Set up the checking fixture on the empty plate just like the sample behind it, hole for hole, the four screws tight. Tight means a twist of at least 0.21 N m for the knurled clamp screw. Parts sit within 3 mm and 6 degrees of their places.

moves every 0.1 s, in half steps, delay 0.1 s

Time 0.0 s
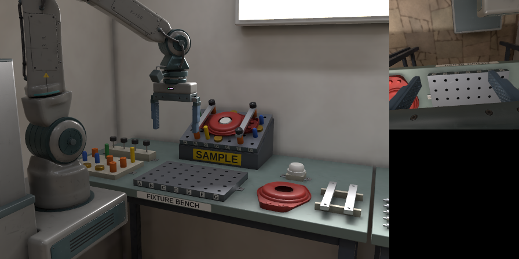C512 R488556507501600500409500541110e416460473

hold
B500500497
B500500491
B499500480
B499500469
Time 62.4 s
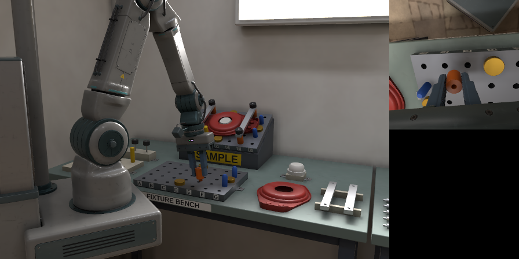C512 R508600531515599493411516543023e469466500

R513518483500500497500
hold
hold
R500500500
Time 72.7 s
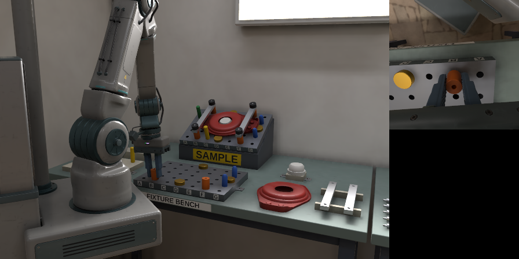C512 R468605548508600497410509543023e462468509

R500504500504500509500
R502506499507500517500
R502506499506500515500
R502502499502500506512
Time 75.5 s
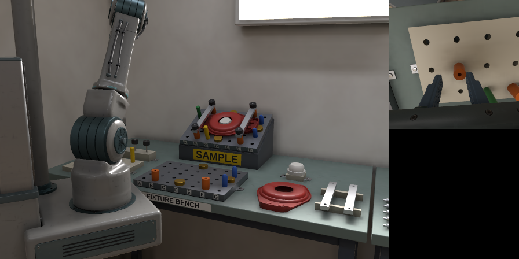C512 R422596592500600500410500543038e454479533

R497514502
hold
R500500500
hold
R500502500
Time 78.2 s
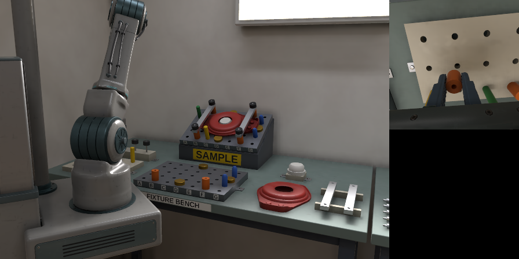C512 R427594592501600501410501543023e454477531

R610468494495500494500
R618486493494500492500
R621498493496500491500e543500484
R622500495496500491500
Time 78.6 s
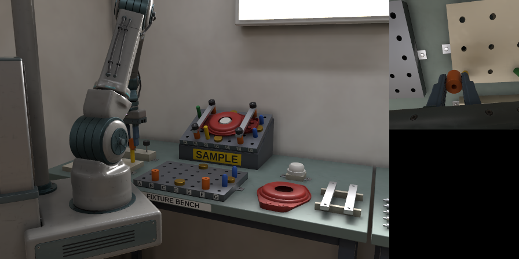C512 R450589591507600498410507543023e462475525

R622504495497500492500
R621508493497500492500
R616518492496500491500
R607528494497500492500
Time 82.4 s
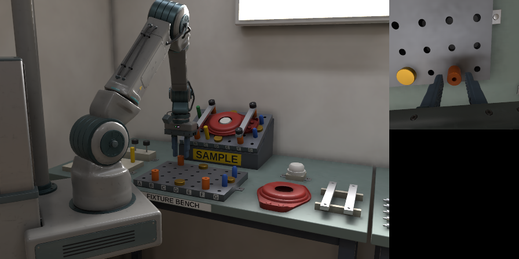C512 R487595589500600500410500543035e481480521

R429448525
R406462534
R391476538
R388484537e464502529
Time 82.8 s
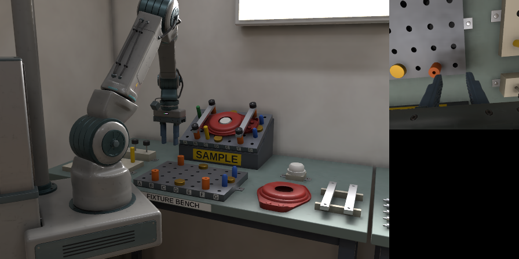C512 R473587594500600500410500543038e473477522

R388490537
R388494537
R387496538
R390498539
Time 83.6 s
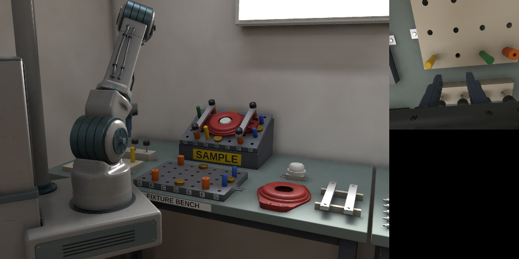C512 R424585611500600500410500543038e455484540

R394520535
R403530534
R427542526
R453548517
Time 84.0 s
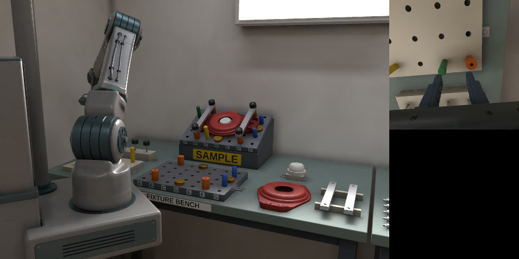C512 R404591618500600501410500543038e445493549

R478542507
R491530502
R500516500
hold
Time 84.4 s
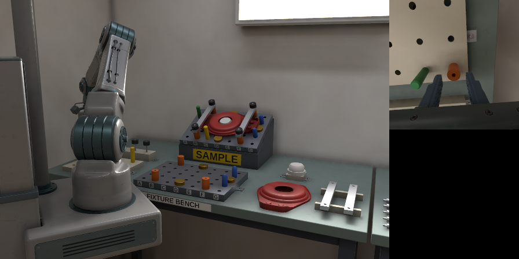C512 R401598619500600501410499543038e442496552

hold
hold
R500510500
R500524500e505514511
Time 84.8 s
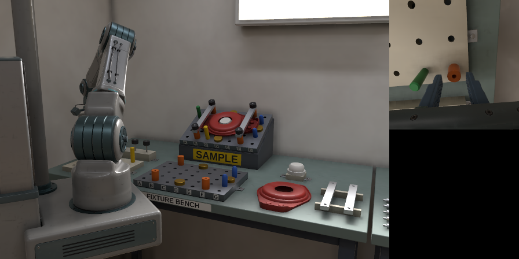C512 R401599619500600501410499543038e442497552

R500532500
R502530499
R500524497
R499518498
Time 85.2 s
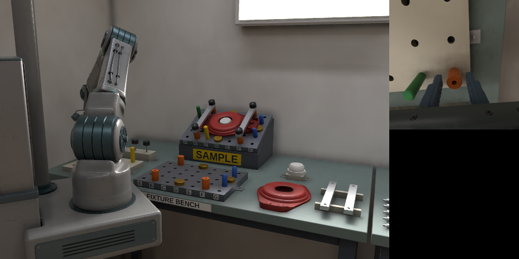C512 R401605619500600501410499543038e443500555

R500512500
hold
hold
R500500500500500500462
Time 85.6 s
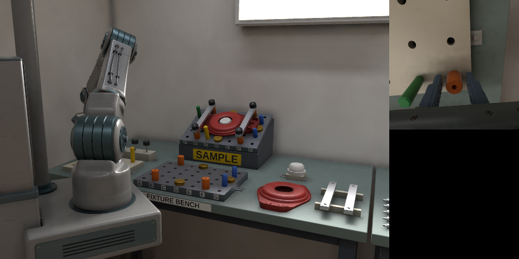C512 R401606619500600501410499543037e443500555

hold
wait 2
R500498500
R500494500
R500486500
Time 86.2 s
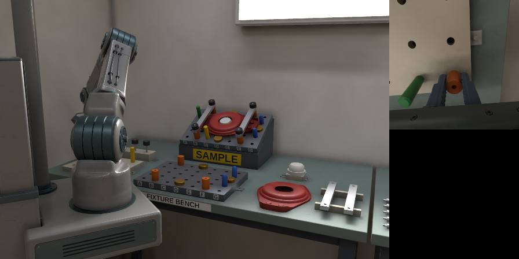C512 R401606619500600501410499543023e443500555

R502476499
R502466499
R503454498
R508442497499500498500
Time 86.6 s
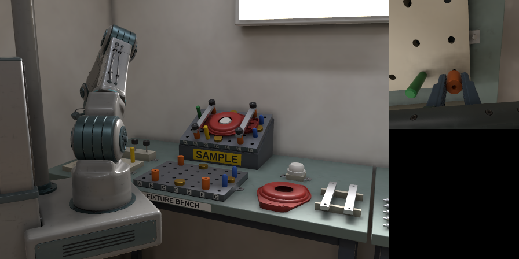C512 R402600619500600501410499543023e443497553

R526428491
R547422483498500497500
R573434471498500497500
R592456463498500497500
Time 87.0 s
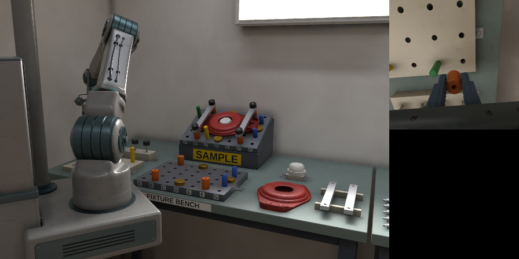C512 R413584614501600500410501543023e448488545

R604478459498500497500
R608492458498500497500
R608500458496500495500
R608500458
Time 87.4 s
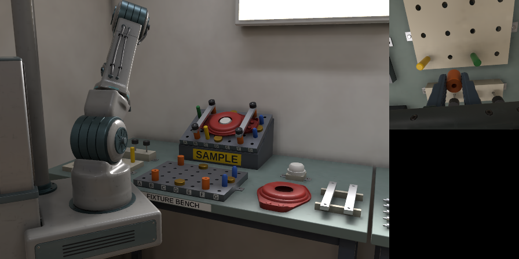C512 R432583607504600499410504543009e457481535

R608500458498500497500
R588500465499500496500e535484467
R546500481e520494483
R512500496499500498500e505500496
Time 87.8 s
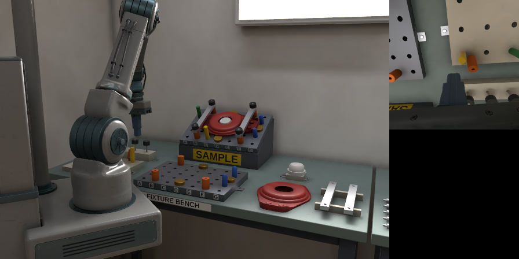C512 R449582600506600498410506543000e463477528

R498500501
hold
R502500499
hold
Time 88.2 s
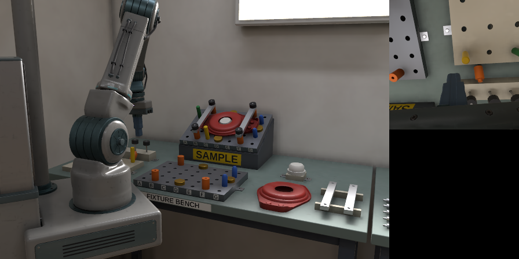C512 R449583600506600498410506543000e463477528

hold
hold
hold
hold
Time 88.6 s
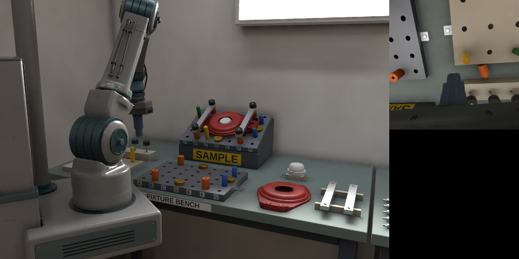C512 R449583600506600498410506543000e463477528

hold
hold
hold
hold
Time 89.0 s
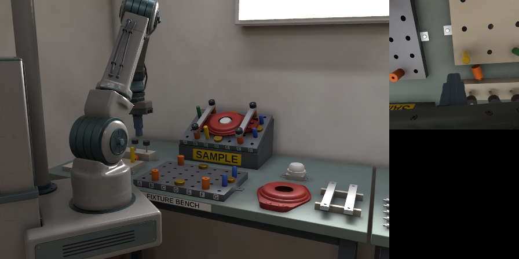C512 R449583600506600498410506543000e463477528

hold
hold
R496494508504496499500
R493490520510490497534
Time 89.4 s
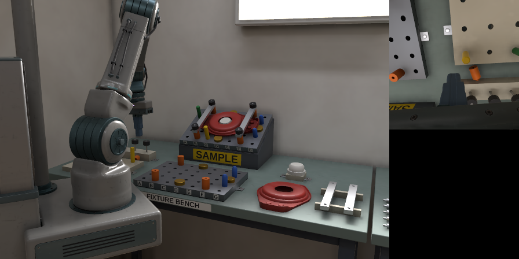C512 R449582601506600500409506542000e463477528

R484490536518484497500
R481498549524480495500
R479518553528476497500
R481542549528476497500
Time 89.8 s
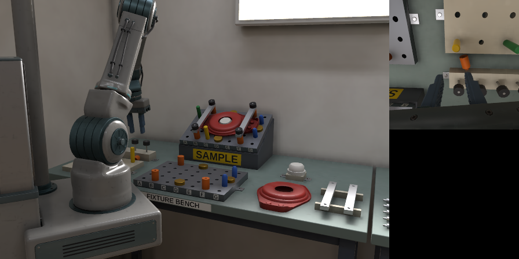C512 R445583611508598517404503528034e461477529

R486566538526478498500
R489582525522482499500
R494578512517486500500
R498564507513490501500
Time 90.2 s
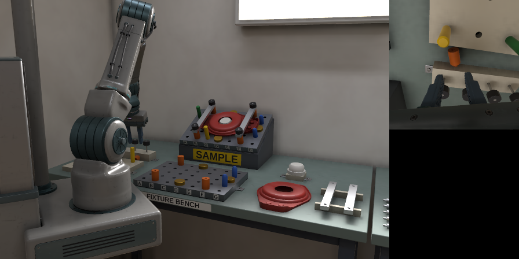C512 R443597616506595530402501518034e459482535

R500544503508494501500
R500528500
R502514499
hold
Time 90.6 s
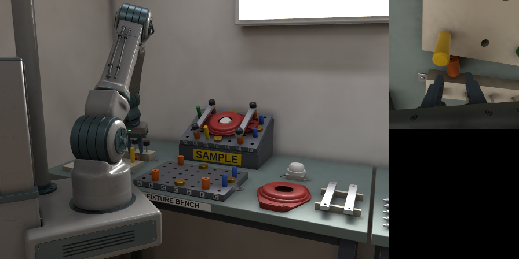C512 R443604616505594534401500515034e457484538

hold
hold
R500510500
R502520499
R502528499
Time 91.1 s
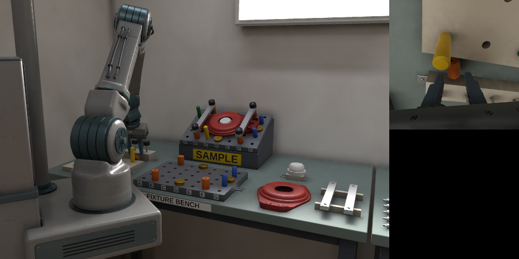C512 R443606616505594534401500515034e456485539

R499528498
R499526498
R500518500
R502510499
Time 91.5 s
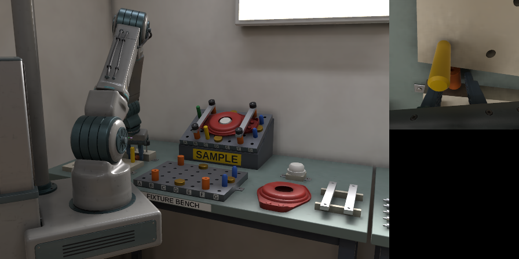C512 R443611616505594534401500515034e454487542

R500504500
hold
hold
R500500500500500500466
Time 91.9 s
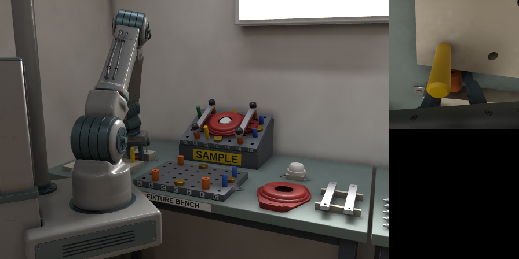C512 R443611616505594534401500515034e454487543

hold
hold
hold
R500498500
R502488499
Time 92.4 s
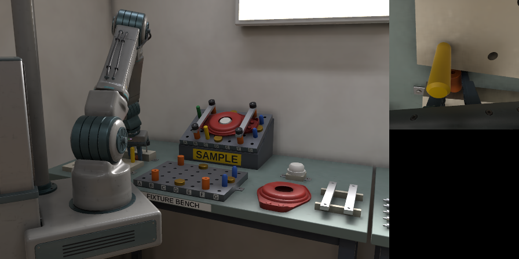C512 R443611616505594534401500515023e454487543

R502474499
R502450499
R503432498497502500500
R510422490492508499500
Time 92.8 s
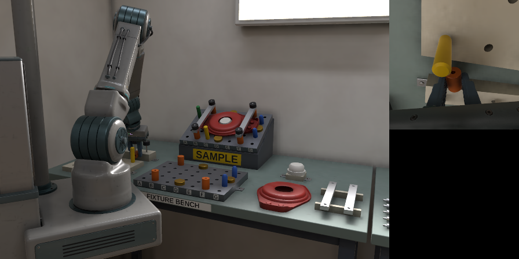C512 R443600616505594533401500516023e457483537

R517424483486516498500
R528434474479524498500
R537448466474528499500e521488477
R545462460474530502500
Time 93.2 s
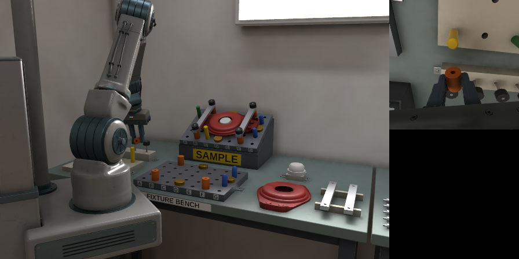C512 R448589611510598520405504530023e461479531

R551472458474532502500
R551478455472532503500
R554482455472532506500
R556486454473530507500
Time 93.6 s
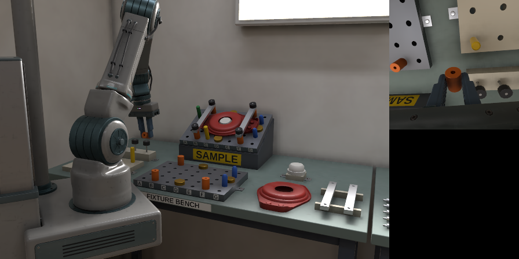C512 R460584601509600496415509551023e465478528

R556488454474530509500
R552490457475532511500
R552492457475532511500
R554492458477532512500
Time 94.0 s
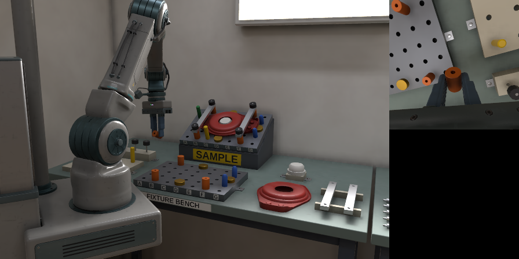C512 R470582593500598481425513565023e471479528

R554492458476530515500
R552492459477530517500
R550494461479530518500
R552494462481532519500
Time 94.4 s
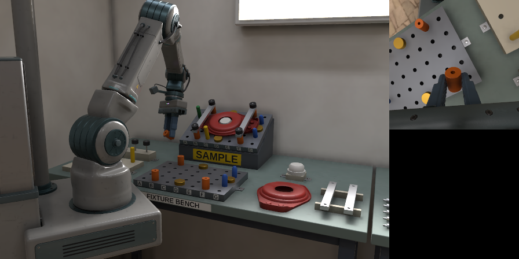C512 R480580584483593467439516578023e478482527

R552496462483532520500
R552496462483532520500
R551496465484530522500
R551496465487530522500e557528486
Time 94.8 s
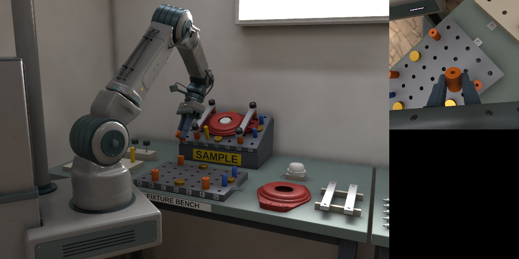C512 R492579576460584463457519588023e488487525

R551496465488530524500
R552496467488532524500
R552498469489532525500
R553500471492532526500
